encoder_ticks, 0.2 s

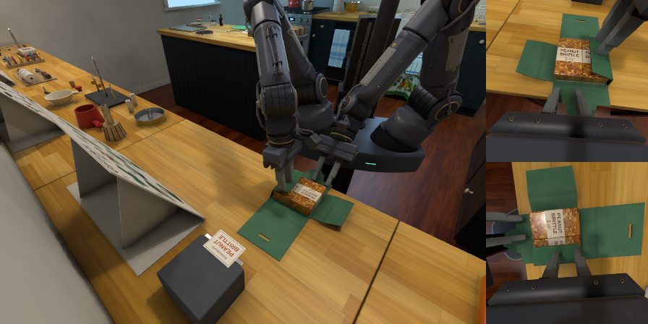R joints 16 26 22 100 -25 55 -52, 472 -207 933, 6 16 -98, 94 -35 0, 28. L joints -60 45 -9 120 -107 27 131, 396 -110 898, 64 -24 -73, -35 -94 0, 30. Torso joints 480. Base. Camera 951 -160 1374, -74 -26 -62, -31 95 -3
2232,2348,2296,3183,1765,2678,1451,28,1361,2559,1944,3419,831,2361,3537,30,480,0,0,2048

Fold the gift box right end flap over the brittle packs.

2341,2339,2356,3212,1839,2614,1357,28,1368,2571,1944,3415,830,2350,3536,30,479,0,0,2048
